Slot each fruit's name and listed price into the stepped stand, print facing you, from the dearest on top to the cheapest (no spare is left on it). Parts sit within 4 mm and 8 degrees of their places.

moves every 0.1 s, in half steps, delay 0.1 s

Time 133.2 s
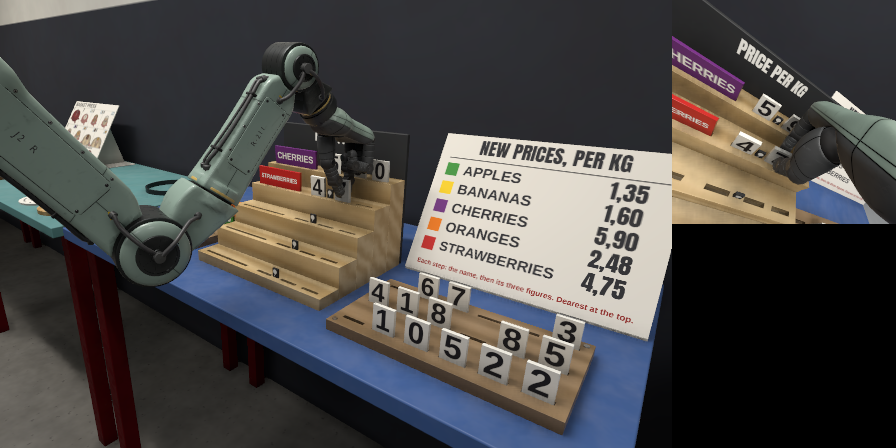C518 R505552460506600507573490568000t520545648i522565651m508552582r487550572e434561398

hold
hold
R500502500
hold
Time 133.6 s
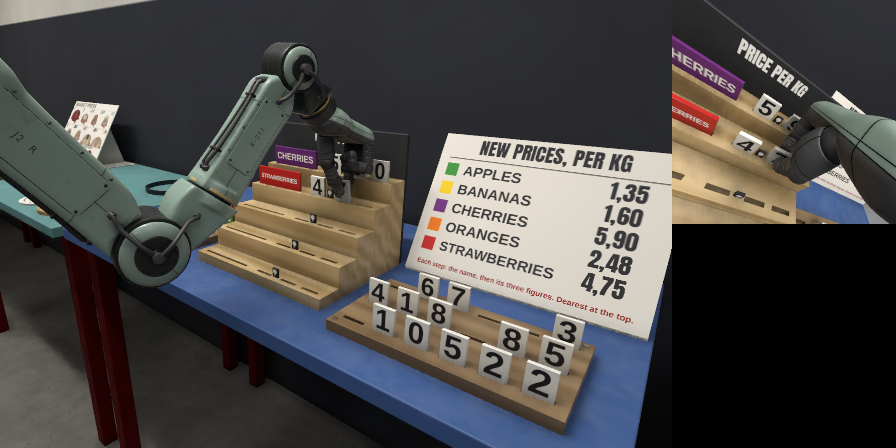C518 R505552460506600508573490568000t521545648i522565651m508552582r487550572e434561398

R501502498
Rt500504499
hold
hold
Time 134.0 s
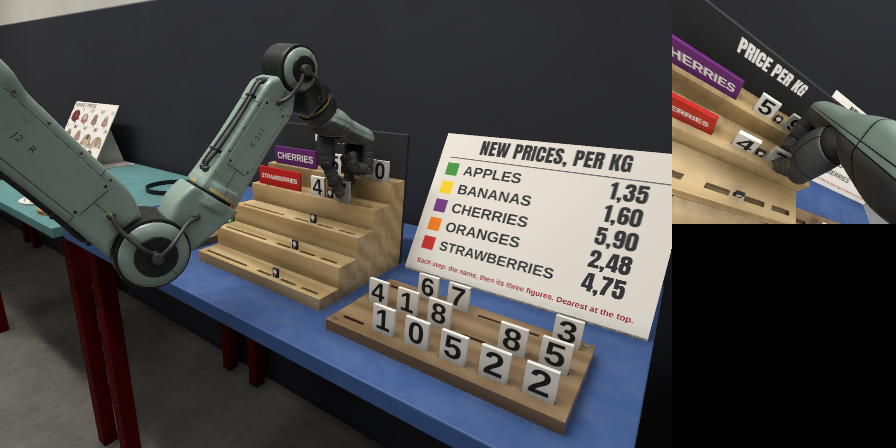C518 R505553460506600508573490568000t520544648i522565651m508552582r487550572e434561398

R499502502t500502500i500497499
R499504502t501500500i500501500
Rt501500500
R498504499t500499500i500501500
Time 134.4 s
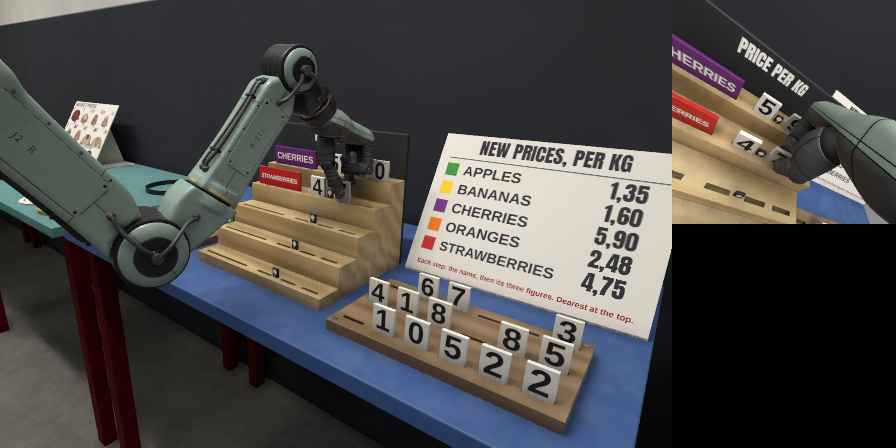C518 R505553460506600508573490568000t520544649i522566651m508552582r487550572e433561398

Ri500501500
R499498497t500498500i500501500
R501480498t500495500i499505500
R505460499t500494500i499507499m500500504r500499504
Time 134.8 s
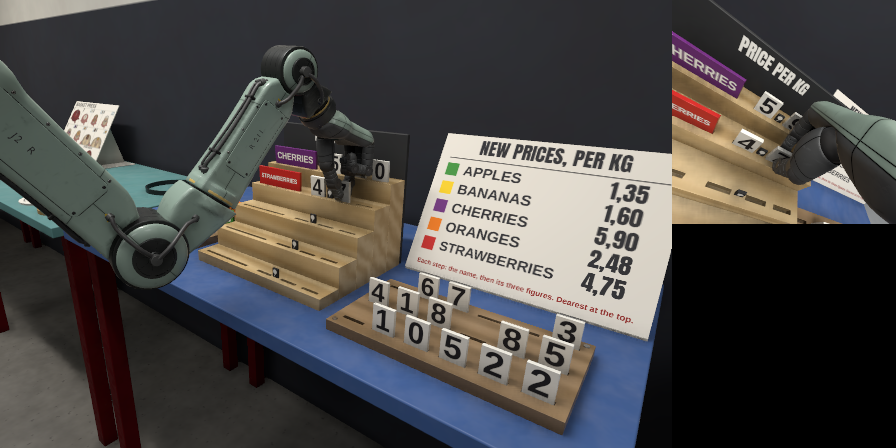C518 R505553460506600507573490568000t520542649i522568651m508552582r487550572e434561398

R514444485m500500503r500499506
R525440466t500499500r500499506
R542460442500498500500m500500503
R557486422r500500502
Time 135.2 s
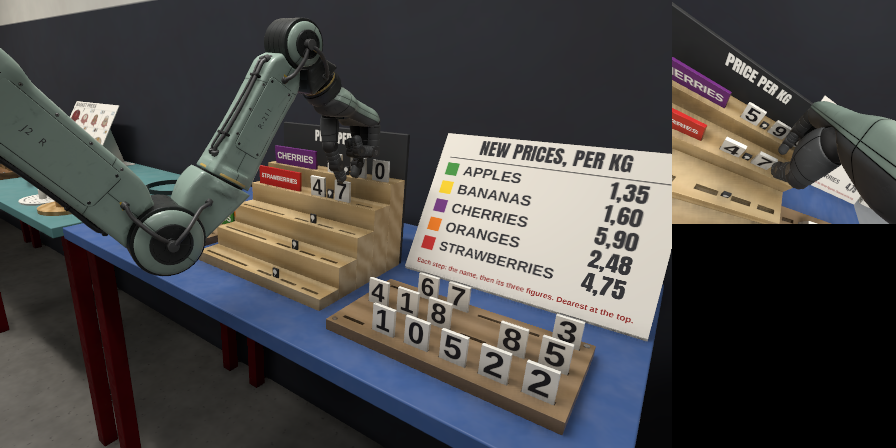C518 R509541455507599508572490568007t520537649i521574650m508552585r487548578e443555397

R564504417503498499500
R566510418m500500503
R562516416
R559520414501500498500
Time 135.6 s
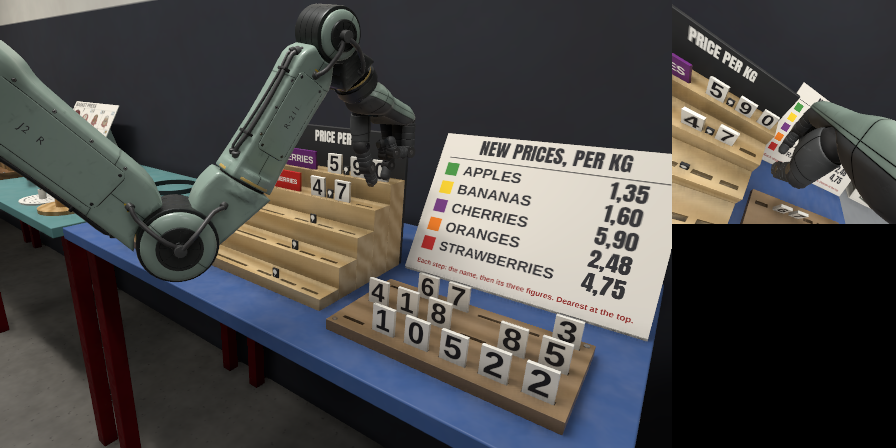C518 R523542436507599509572489569006t520538649i521575650m508552589r487549579e449554386

R561526415501498498500
R560530417
R560532417499500497500
R561534415500500496500
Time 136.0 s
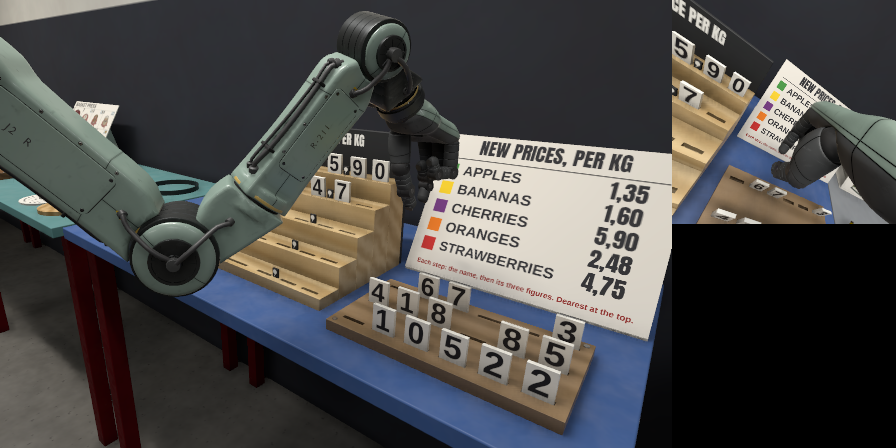C518 R537548417507599510571488570006t520538649i521574650m508552590r487549579e453553375

R558536416
R557538418501498498500
R556538419
R558540420501500498500
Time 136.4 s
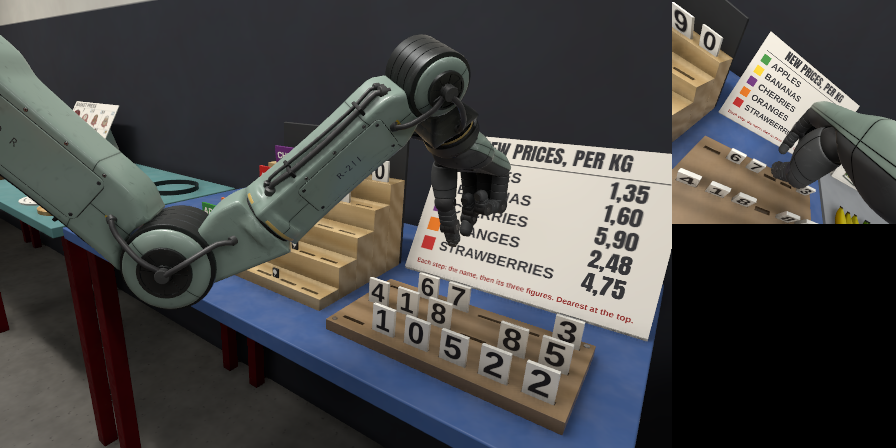C518 R550556399508599510570487571006t520538649i521574650m508552590r487549579e456551365

R559540421
R559540421499500497500
R557546422500498496500
R552554426
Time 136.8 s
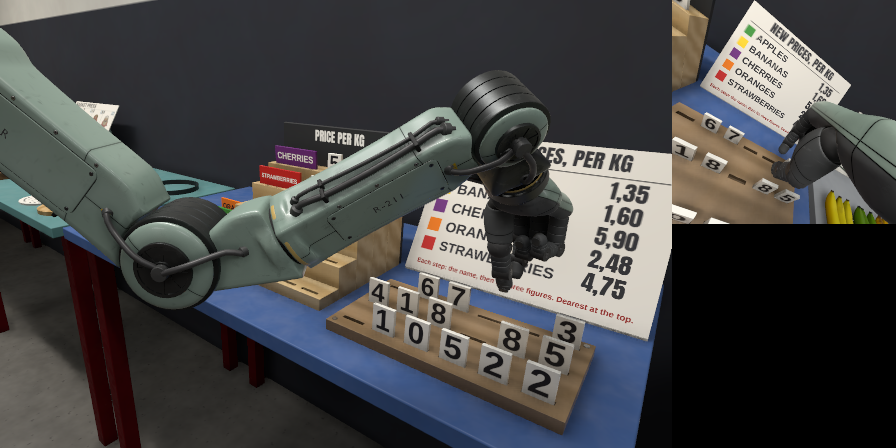C518 R563566381509599511569486571006t520538649i521574650m508552590r487549579e462544356

R539556444
R525556466
R513548487
R507536497
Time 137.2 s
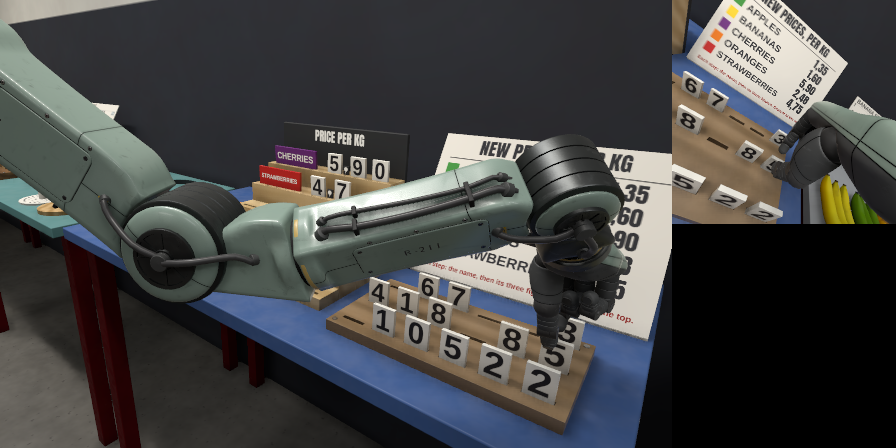C518 R571578370509599512568485571006t520538649i521574650m508552590r487549579e464541352

R502518501
hold
R499500502
hold
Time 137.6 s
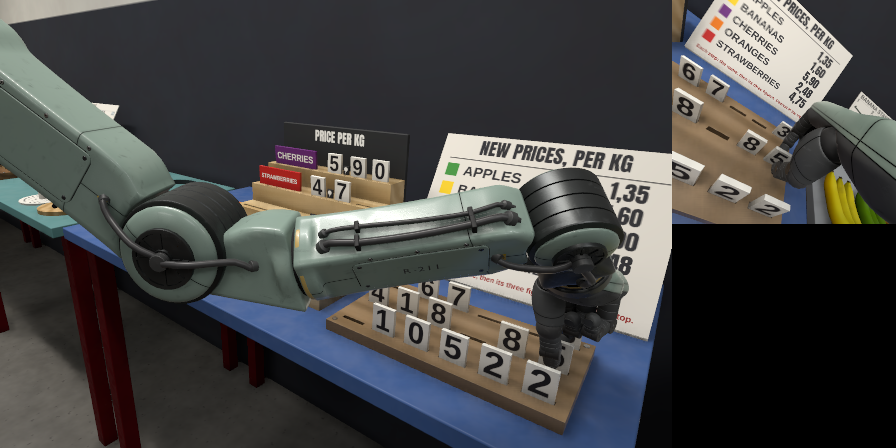C518 R571582370510599511568485571006t520538649i521574650m508552590r487549579e464541352

R500500500
hold
Rt499503500i500497500
R500502500t499505500i500496500
R500504500i500496500
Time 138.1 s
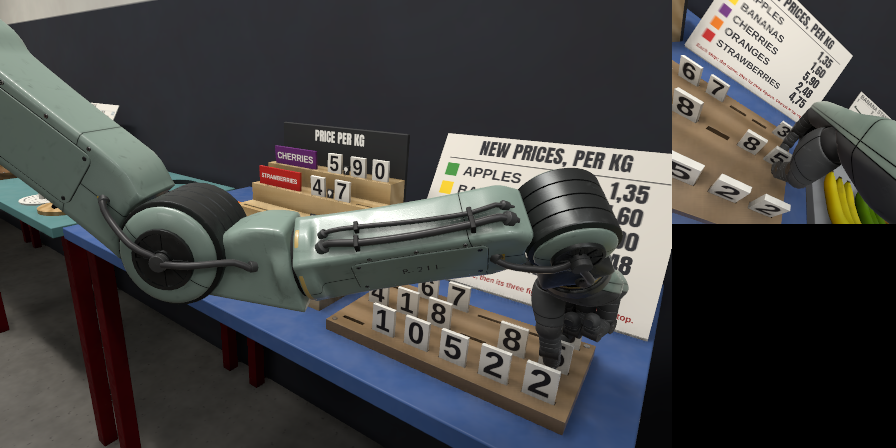C518 R571582370510599511569485571004t520539649i521573650m508552590r487549579e464541352

Rt500504500i500496500
Rt500504500i500496500
Rt500504500i500495500
Rt500504500i501495500
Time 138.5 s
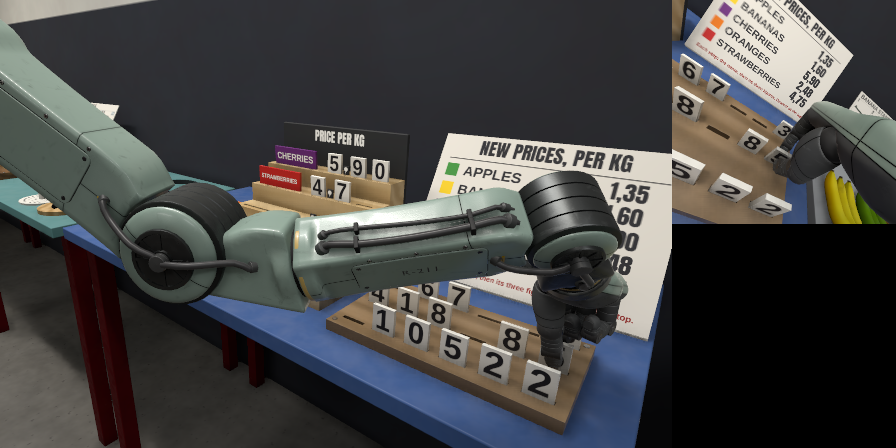C518 R572582370510599511569485571000t519544649i522568650m508552590r487549579e464541352

Rt500501499i500498499
R500492500t501504498i501496498m500500497r500500498
R500480500m500499496r500500496
R501458498t501505499i501496499
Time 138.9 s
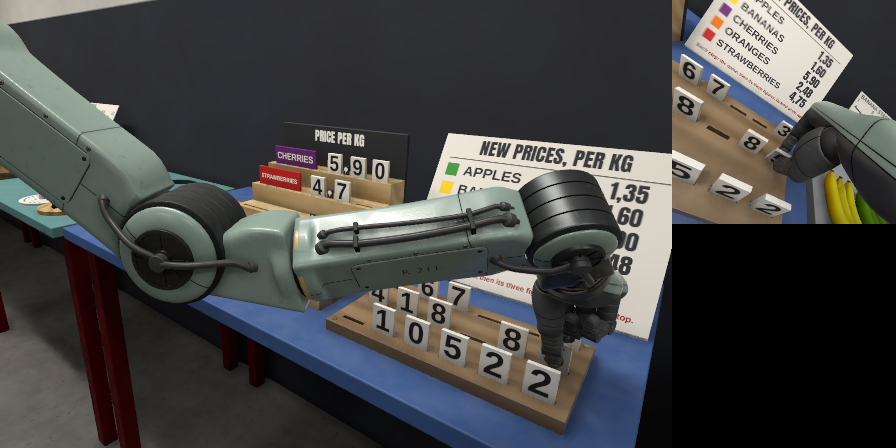C518 R572581370510599511568485571000t520545648i522567650m508552588r487549578e464541352

R501436498t500505499m500500496r500500496
R498420508r500501497
R485414524i500495499m500500497
R472418546m500501497r500501498
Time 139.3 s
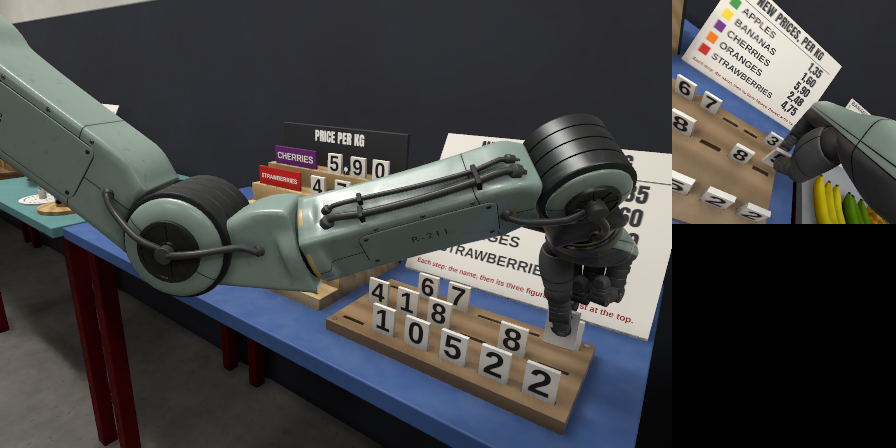C518 R571566371510599511569485571000t519546648i522567650m508552584r487549573e466539352

R459428564
R447442576
R440452580501500503500
R436460583
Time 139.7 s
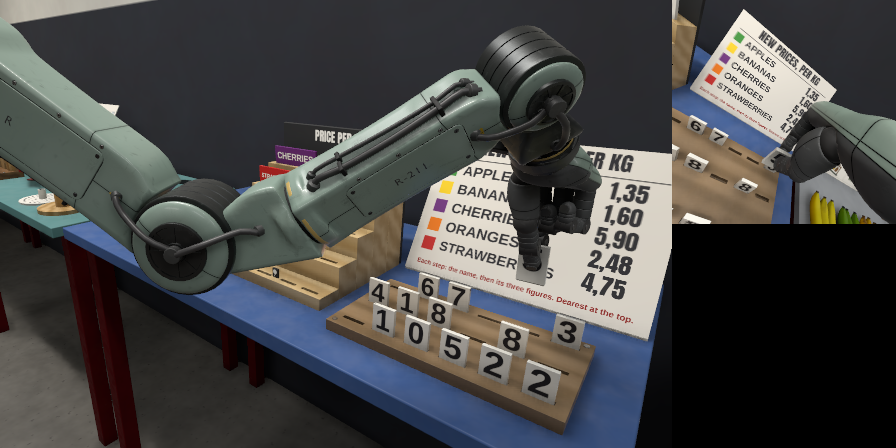C518 R561551385511599511569485571000t519546648i522567651m508553581r487550572e463544360

R436470585498500503500
R438478586
R438480586501500503500
R438482586501502503500
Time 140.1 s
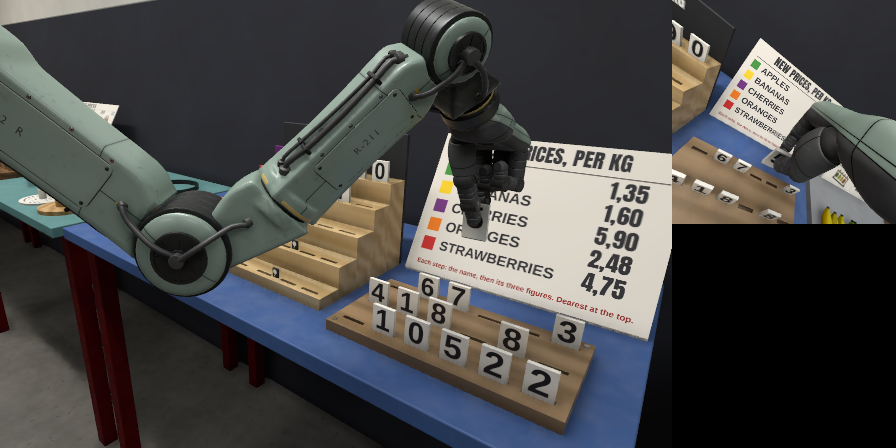C518 R547544404510599510569486571000t519546648i522567651m508553581r487550572e458549370

R443480587
R442482589
R441486590499500502500
R441490590
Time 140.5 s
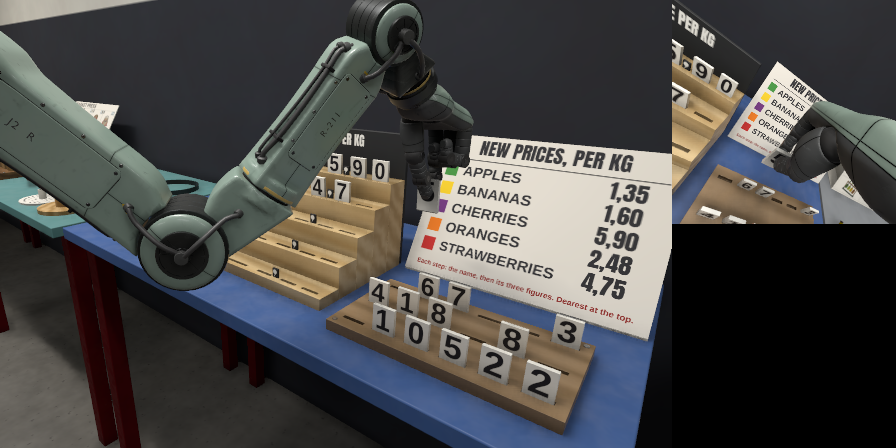C518 R534540423509599510570486570000t519546648i522567651m508553581r487550572e453552381

R443492590501500503500
R444498585
R441508581499500502500
R451518566
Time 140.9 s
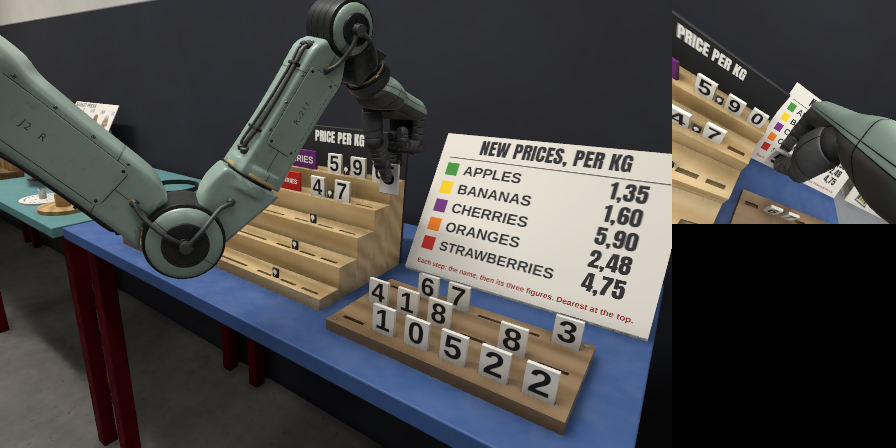C518 R521539443508599509571488569000t519546648i522567651m508553581r487550572e447554393

R469526544
R487526522
R498520508
R502512501
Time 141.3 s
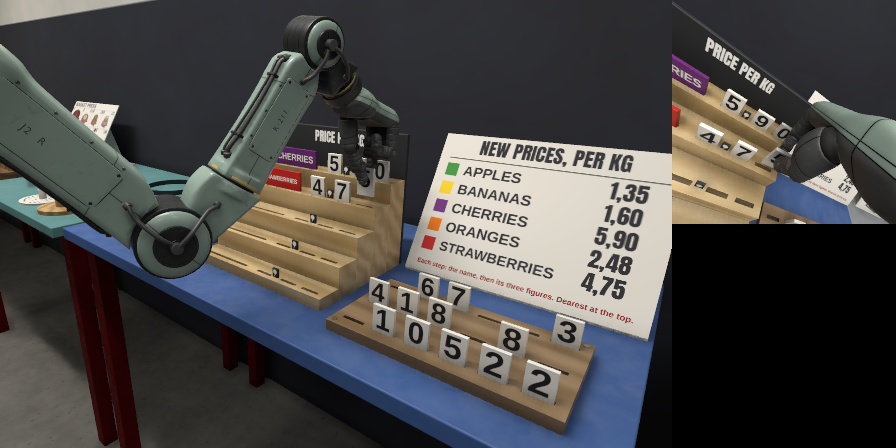C518 R515545451508599509571488569000t519546648i522567651m508553581r487550572e442556395

hold
hold
hold
R499510502500502500500
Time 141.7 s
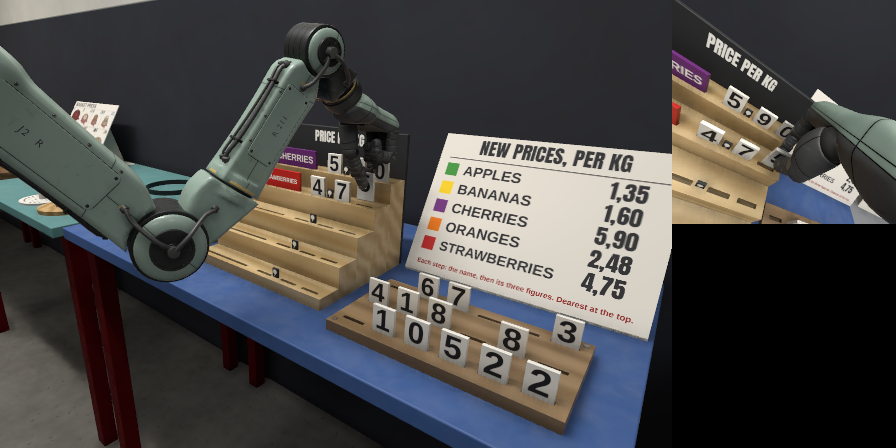C518 R515546451508599509571488570000t519546648i522567651m508553581r487550572e442557394

R498518503501504503500t502504499
R496518502
R497516501500500500500
R500516500
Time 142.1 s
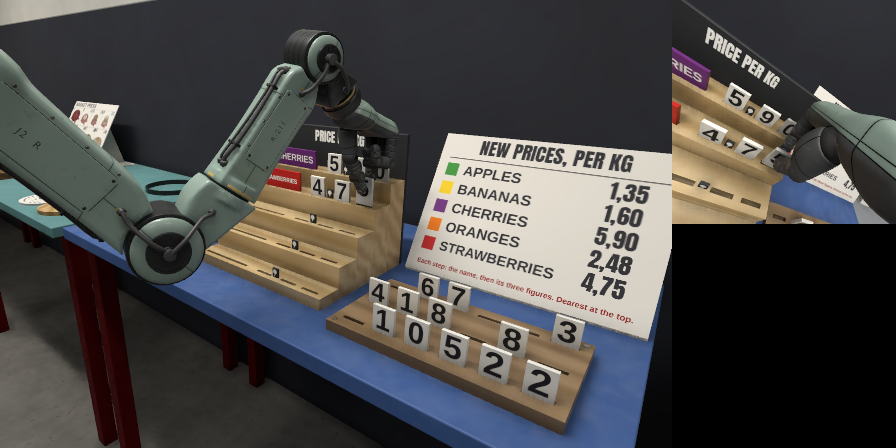C518 R515549452507599509572489568000t520546649i522567651m508553581r487550572e440558394

R499516502
R499512502
R500508500
R500504500
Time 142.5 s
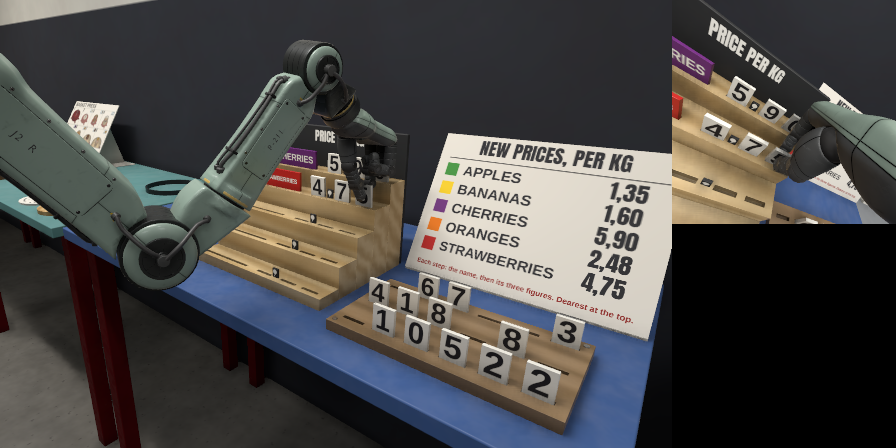C518 R515552452507599509572489568000t520546649i522567651m508553581r487550572e438559393

hold
hold
R500504500t500502499i500498499
R500506500t501500500i500499500
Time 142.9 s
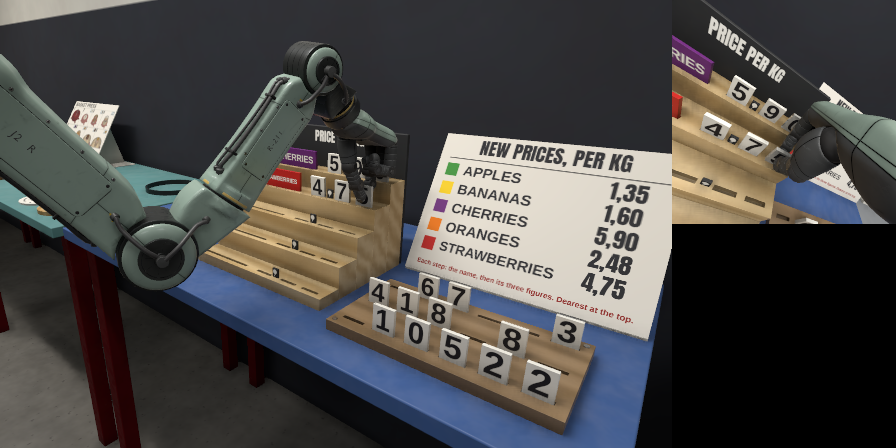C518 R515552452507599509572489568000t520546648i522567651m508553581r487550572e438560393

Rt500499500i500501500
R498504499i500501500
Rt500499500i500501500
R498496499t500498500i500501500
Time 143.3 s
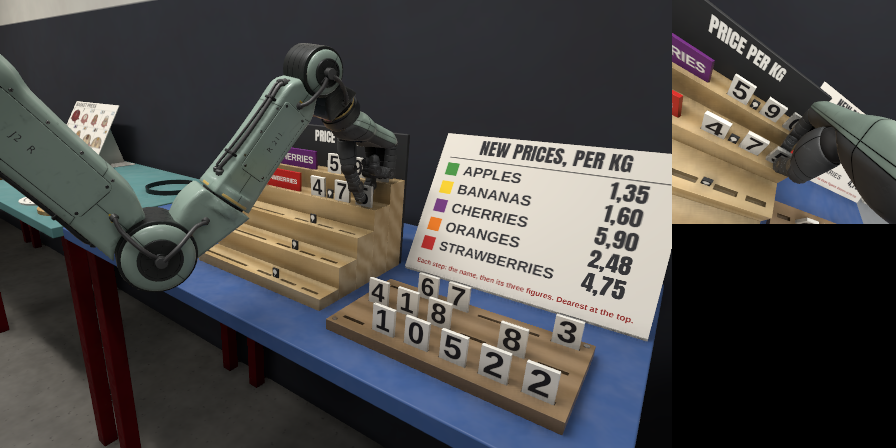C518 R515553452507599509572489568000t520544649i522568651m508553581r487550572e438560393

R500480500t500495500i499505500
R498464503t500494500i499506499m500499504r500499504
R477462514t500496500m500498505r500499506
R452468529r500499506
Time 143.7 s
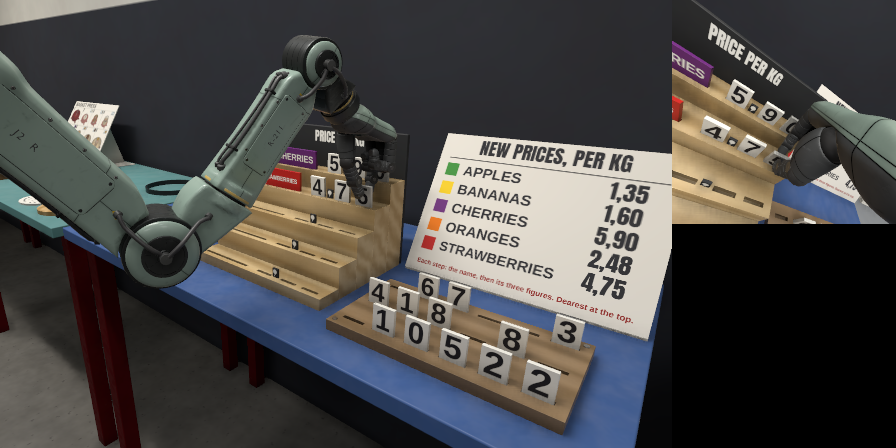C518 R514548452507599509572489568004t519539649i521573650m508552583r487549574e440558395

R430470546m500500503
R416468557501498498500m500500503r500500502
R413470559
R413474559m499501502
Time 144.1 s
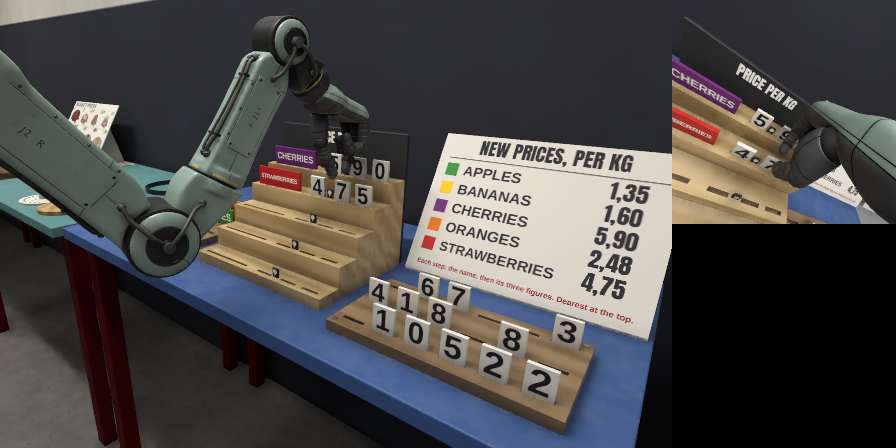C518 R497541463508599510572487569005t519538649i521574650m508551588r487549579e434558404

R418480562500498500500
R422484567
R424490571500498500500
R425494574
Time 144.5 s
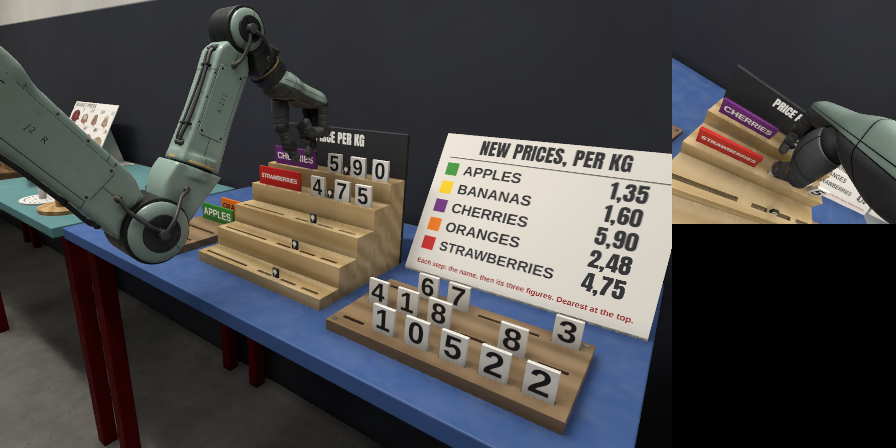C518 R479537477509599510571487569006t519538649i521575650m508552589r487549579e425557414

R428500576500498500500
R429504579
R428510580503498499500
R428514580503498499500
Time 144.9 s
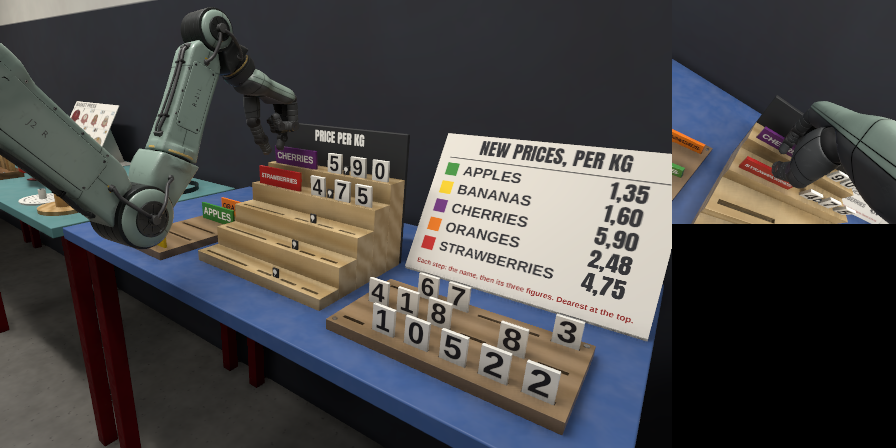C518 R463537495509599510570487570006t519538649i521575650m508552589r487549579e415555423

R432520581
R436528578501498498500
R441542574
R446556570503498499500
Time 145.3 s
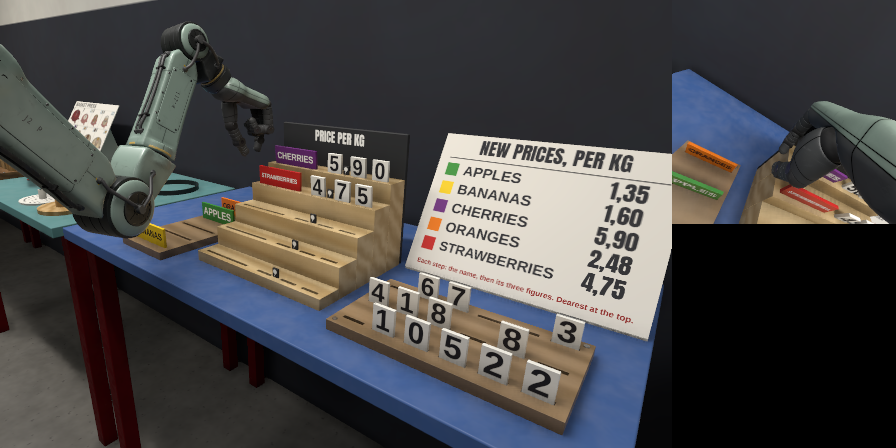C518 R448543512510599510569486571006t519538649i521575650m508552589r487549579e405554428

R454570564
R463580557
R472592546
R483598532503498499500
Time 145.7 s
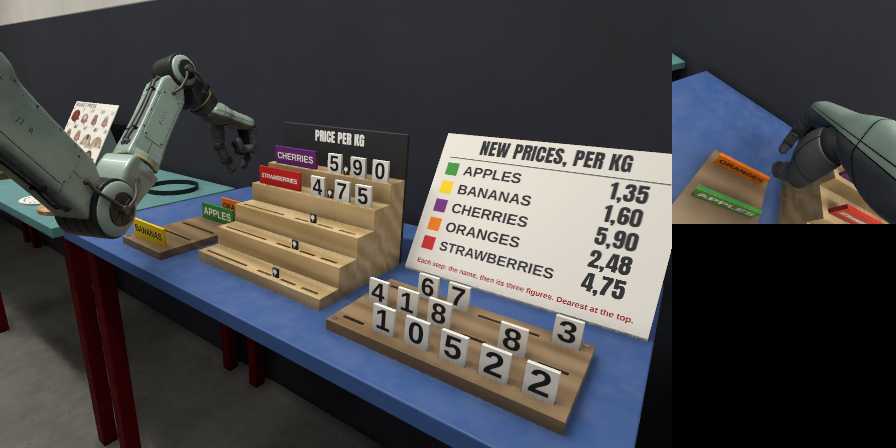C518 R438559526510599510569486571006t519538649i521575650m508552589r487549579e399557427

R493594515
R498582503
R501562498
R502542497
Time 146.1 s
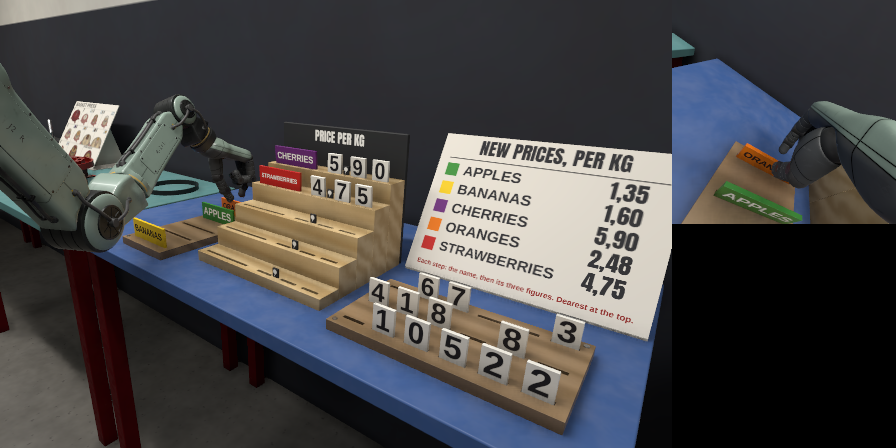C518 R436576530510599511568485572006t519538649i521575650m508552589r487549579e397560422

R504520498
R501506498
hold
R500500500
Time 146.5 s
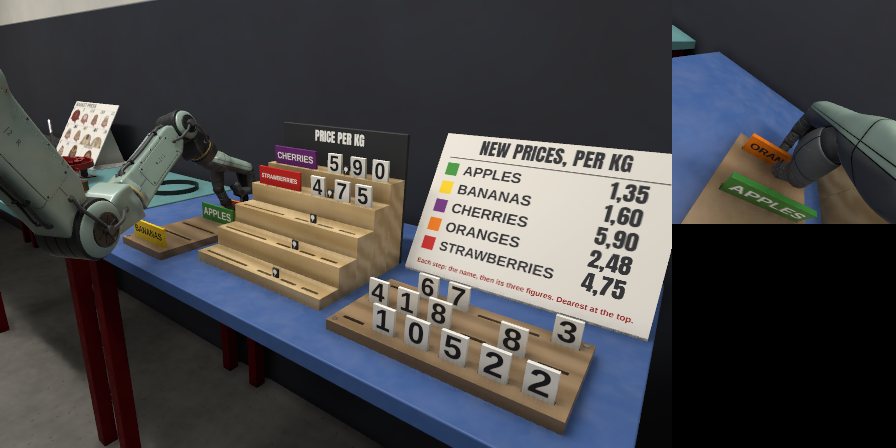C518 R437582530510599512568485571006t519538649i521575650m508552589r487549579e397562420

Rt500501500
R500502500t500505500i500496500
R500502500
R500502500t500504500
Rt500504500i501496500
Rt500504500
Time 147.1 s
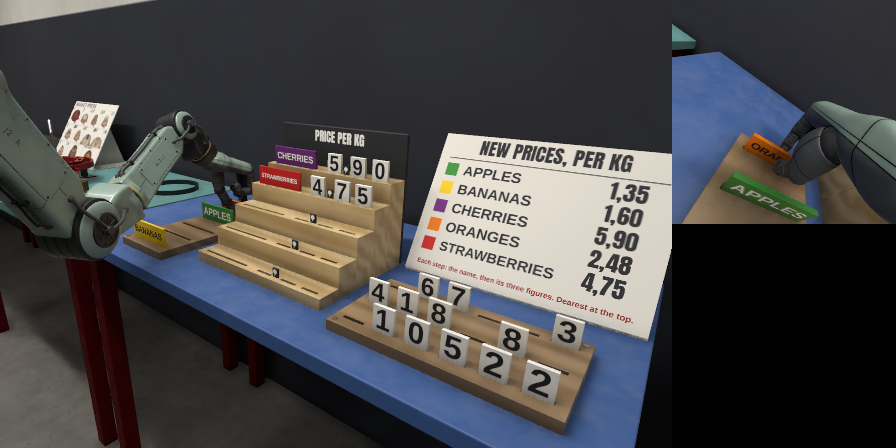C518 R437582530510599512568485571000t520543649i521571650m508552589r487549579e397562420

Rt500504500i501496500
Rt500504500i500496500
R500498500t500502499i500497499
R498488499t500505498i500494498m501500497r500500497
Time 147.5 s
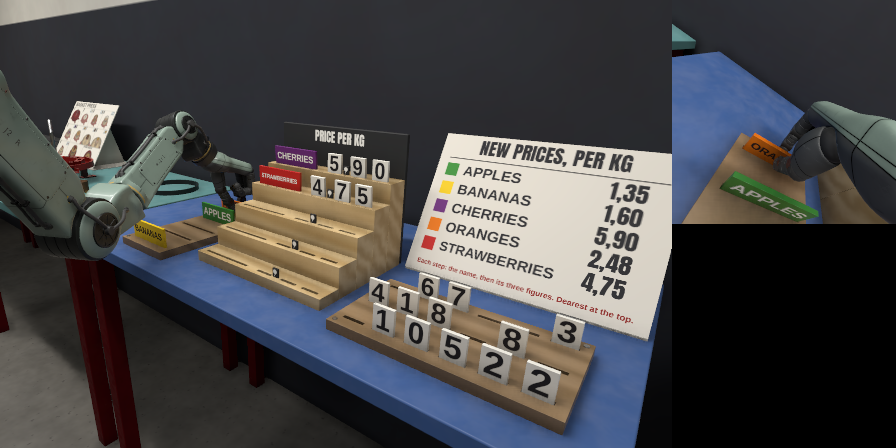C518 R437582530510599512568485571000t520546649i522568651m507552589r487549579e397562420

R499472497i501495498m501500496
R497448493t501508498i501494498r500500496
R496430484m500500496r500500497
R496422465m500500496r500500497
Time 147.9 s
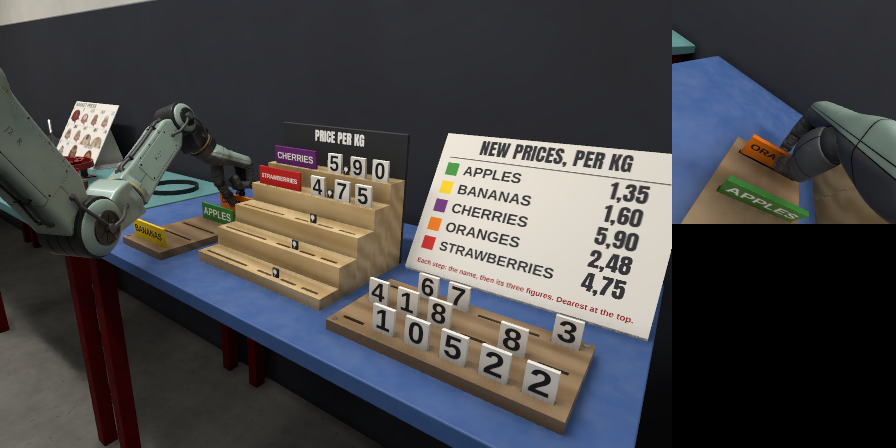C518 R436574528510599512568484571000t520546649i522567650m508552585r487549576e397561422

R495420446m500500496r500500497
R495428427497502501500m500500496r500500497
R498438415496502500500
R506448410m500501497r500501498
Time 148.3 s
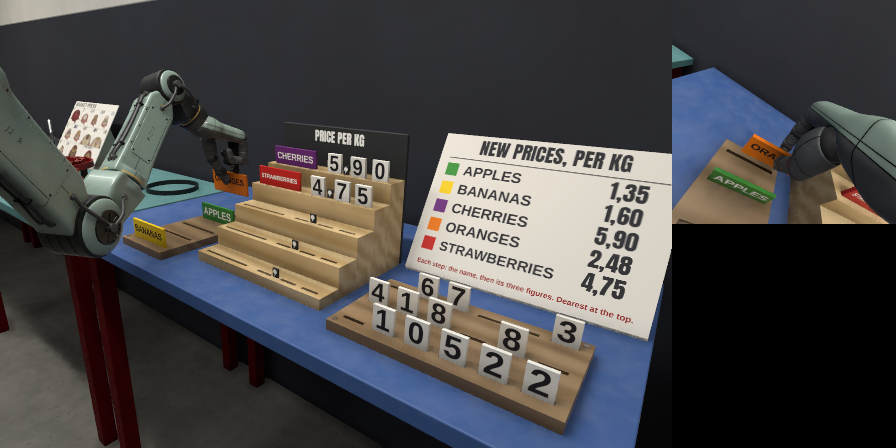C518 R435557515510599512569484571000t520547649i522567650m508553580r487549572e398562419

R514458408496500500500
R528470404493502500500
R538480406r499501499
R551488412494500499500
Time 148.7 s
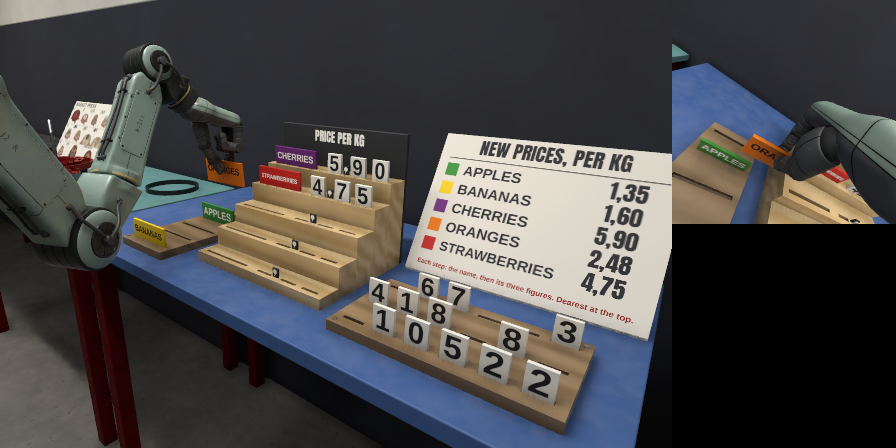C518 R439549494511599510569485571000t520547649i522567650m508554578r487550570e401565413

R564496417494502499500
R576510436
R581522458496502500500
R566526479496500500500
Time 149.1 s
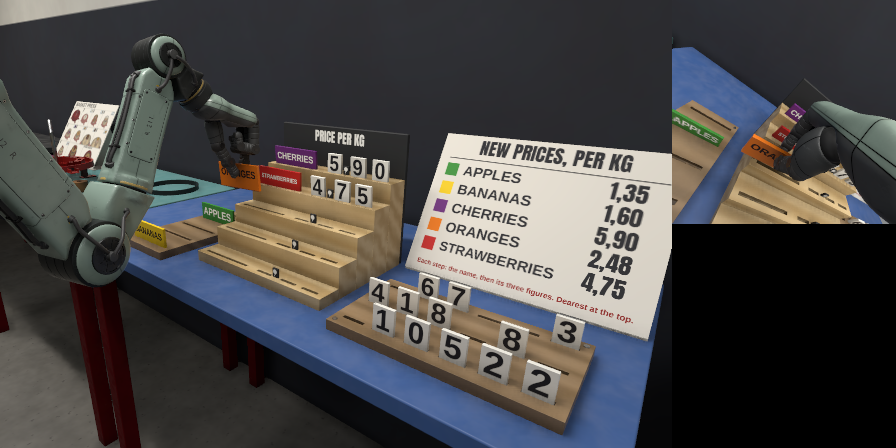C518 R454550479511599507569487571000t520547649i522567650m508554578r486551570e408568406

R544524494
R522520499
R505516499
hold
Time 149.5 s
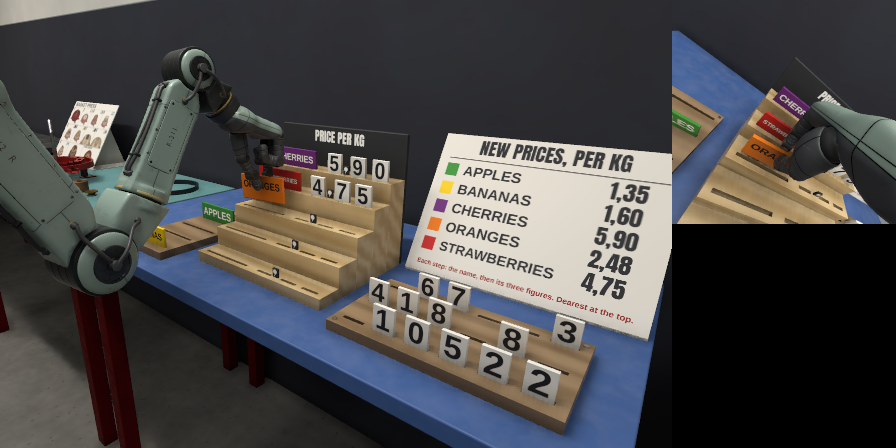C518 R462554477511599506569488571000t520547649i522567650m508554578r486551570e409569403

hold
hold
hold
R498508503494496499500
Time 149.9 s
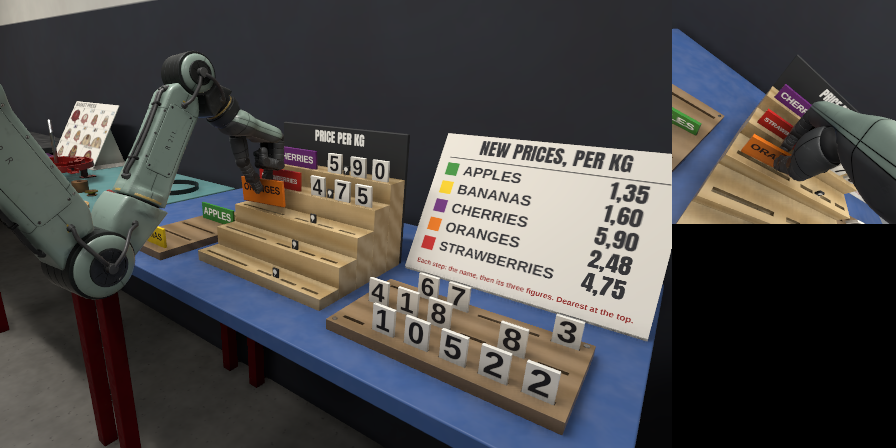C518 R462555477512599506569488571000t520547649i522567650m508554578r486551570e409569402

R497514505492494498500
R498512503494498499500
R499508502498506499500
R499506502500510500500
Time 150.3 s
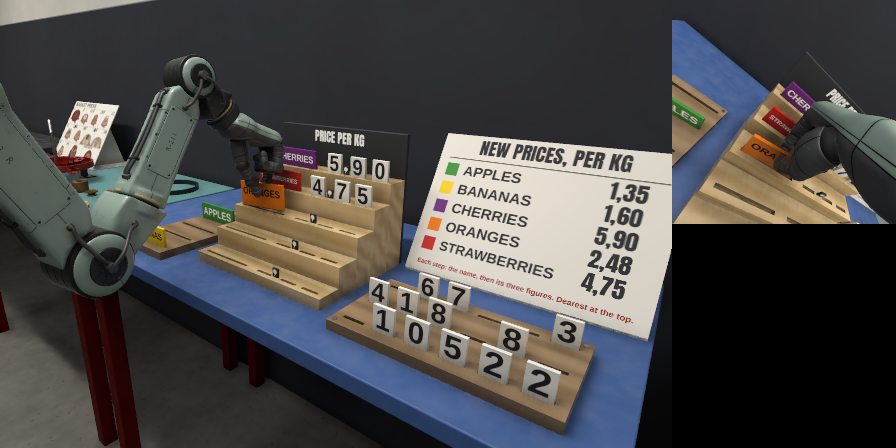C518 R462558478513599502569490572000t520547649i522567650m508554578r486551570e408569403

R499506502500508500500
R498506503502502501500
R499506502502496504500
R501510498505496508500
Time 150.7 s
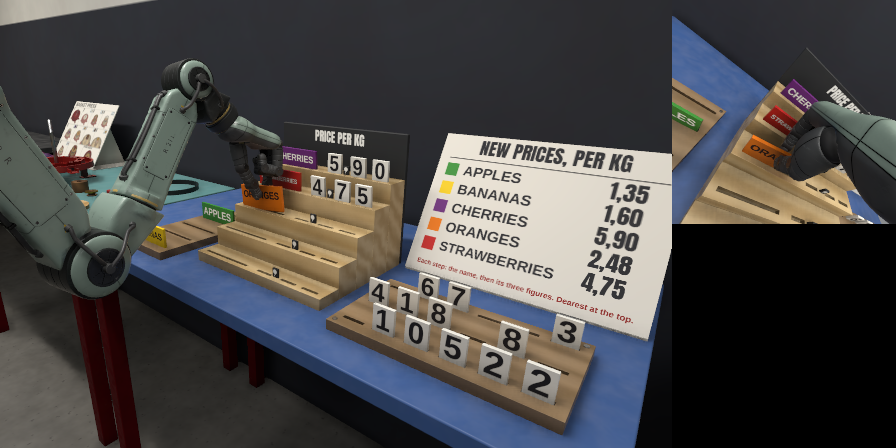C518 R461559478511599502571490570000t519547649i522567650m508554578r486551570e408569402

R503512495508498510500
R505512496508500507500
R504508498504500505500
R501504498
